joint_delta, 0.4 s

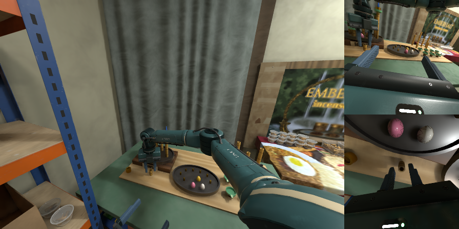R joints 84 38 -94 66 -92 81 -125, 576 -276 49, 0 0 -100, -44 -90 0, 34. L joints 28 22 -73 112 154 7 59, 344 -157 111, 33 -94 7, -94 -34 0, 110. Torso joints 356. Base. Head -38 18. Camera 103 -57 528, 75 -58 -31, -61 -79 0

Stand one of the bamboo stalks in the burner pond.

R487493498486496486494500
